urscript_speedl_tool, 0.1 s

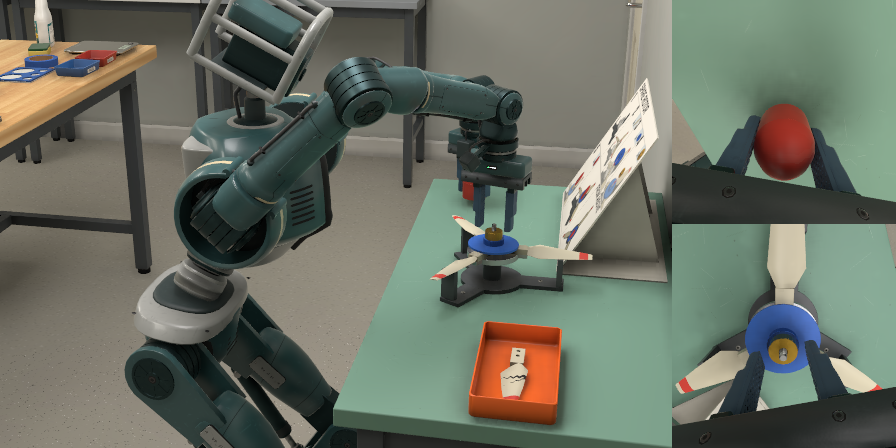R 266 676 1694, 0 100 1, -88 0 47, 43. L 282 757 2087, 1 100 0, 73 -1 -68, 49. Base. Camera 791, -1 37 93, 100 1 0

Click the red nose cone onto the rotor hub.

speedl(in_tool([0.142, -0.004, -0.117, 0.01, 0.00, -0.17]), a=5) # right
rq_move(93) # right
speedl(in_tool([-0.144, 0.124, -0.118, 0.00, 0.00, 0.00]), a=5) # left
rq_move(164) # left
set_base([0.000, 0.000, 0.00])
